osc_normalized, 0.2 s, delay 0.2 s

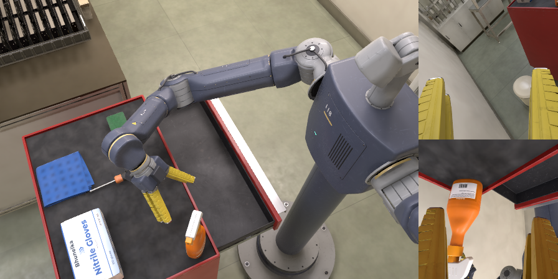R 552 -36 1090, -44 50 -75, -75 -66 -1, 110. L 258 581 1205, 89 -24 -39, -40 -80 -43, 110. Camera 630 376 2095, -20 -49 -85, -93 36 1

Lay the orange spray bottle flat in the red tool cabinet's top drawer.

[0.082, 0.119, -0.006, 0.024, 0.037, 0.107, -1.00, 0.000, 0.000, 0.000, 0.000, 0.000, 0.000, -1.00]
